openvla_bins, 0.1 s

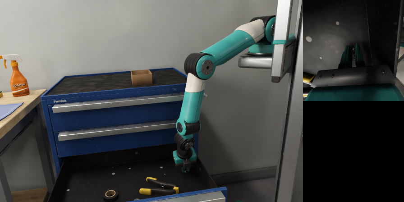R 156 309 1049, 11 78 62, 98 -18 6, 12. Camera 639, -5 -95 -30

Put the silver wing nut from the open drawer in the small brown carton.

127 123 124 128 128 128 19
